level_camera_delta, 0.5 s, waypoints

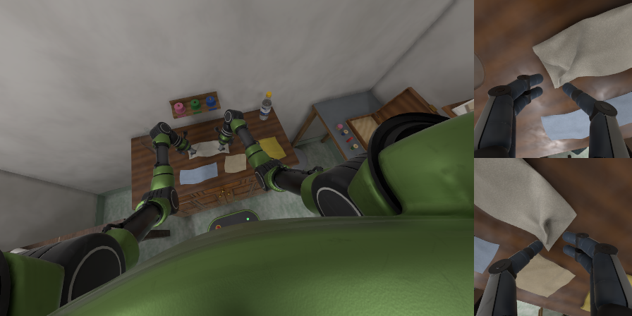R -65 851 469, -3 99 10, 62 -6 78, 30, tips 0 -24 145, 12 23 146, -12 23 147. L -294 852 423, -3 99 10, 97 5 -22, 30, tips 0 24 145, 12 -23 146, -12 -23 147. Base. Camera 1052, 0 91 41, 100 0 0

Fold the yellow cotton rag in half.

R540470520510543509508t500496500i500504500m500504500 L460450400528470499530t500515500i500485500m500485500 B500500500
